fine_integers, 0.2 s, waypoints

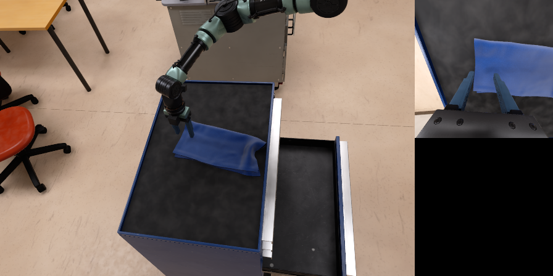R 534 -165 1013, 0 0 -100, -56 83 0, 46. Camera 748 535 1971, -23 -53 -82, -81 57 -15
53411,-16471,101333,9118,-30039,38,4591

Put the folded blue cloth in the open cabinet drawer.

53386,-16458,101267,9123,-30070,104,4590
